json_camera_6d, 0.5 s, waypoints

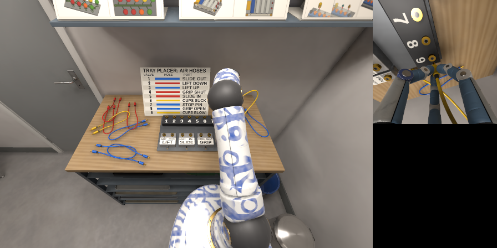R 255 -78 890, 19 54 82, 70 -66 28, 9, tips 0 -10 146, 11 6 147, -13 7 147. Base. Head 0 50. Camera 732, 0 -64 -77
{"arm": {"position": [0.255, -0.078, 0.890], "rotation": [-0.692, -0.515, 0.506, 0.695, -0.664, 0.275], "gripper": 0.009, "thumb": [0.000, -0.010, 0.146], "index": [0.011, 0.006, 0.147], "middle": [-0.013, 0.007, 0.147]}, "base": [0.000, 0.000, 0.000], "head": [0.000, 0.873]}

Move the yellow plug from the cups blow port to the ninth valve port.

{"arm": {"position": [0.245, -0.072, 0.895], "rotation": [-0.695, -0.508, 0.508, 0.692, -0.665, 0.281], "gripper": 0.000, "thumb": [0.001, -0.004, 0.144], "index": [-0.001, 0.001, 0.141], "middle": [0.000, 0.002, 0.141]}, "base": [0.000, 0.000, -0.001], "head": [0.000, 0.873]}
